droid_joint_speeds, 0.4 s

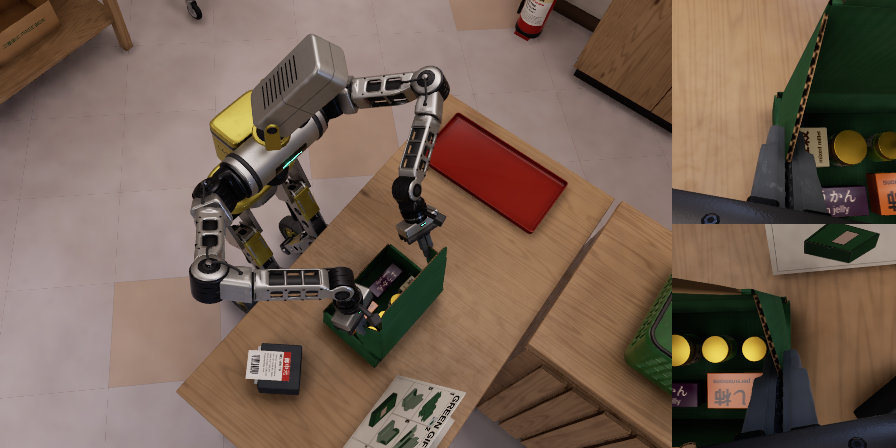R joints 123 41 -116 93 -81 69 38, 546 -203 1017, 37 4 -93, 19 -98 4, 2. L joints 122 30 -118 106 -104 56 69, 540 87 995, 61 -11 -78, -22 -97 -4, 2. Torso joints 346. Base. Camera 724 -606 2448, -26 36 -90, 75 66 5

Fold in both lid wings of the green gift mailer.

[0.04, -0.14, -0.06, 0.07, -0.11, 0.02, 0.87, 1.00, 0.00, -0.35, 0.00, -0.10, -0.08, 0.32, 0.90, 1.00, 0.001, 0.000, 0.000, 0.000]
